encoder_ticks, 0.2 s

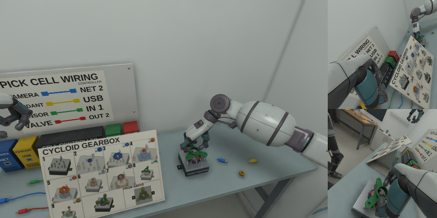R joints 32 65 -25 102 99 -75 -61, 546 -392 965, -3 0 -100, 19 98 0, 23, tips 24 28 134, 25 86 135, 9 55 79. L joints 109 63 -90 111 98 -59 -2, 643 217 1228, 0 0 -100, -65 76 0, 8, tips 24 -38 133, 26 -79 136, 9 -54 93. Torso joints 554. Base. Camera 129 -38 1553, 75 -35 -56, -42 -91 0
2414,2785,1759,3204,3180,1190,1354,23,24,28,134,25,86,135,9,55,79,3286,2764,1023,3306,3158,1381,2026,8,24,-38,133,26,-79,136,9,-54,93,554,0,0,2048

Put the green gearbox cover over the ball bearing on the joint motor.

2413,2784,1759,3202,3179,1191,1352,7,24,35,132,26,79,133,9,55,79,3286,2764,1023,3306,3158,1381,2026,8,24,-38,133,26,-78,136,9,-55,92,554,0,0,2048
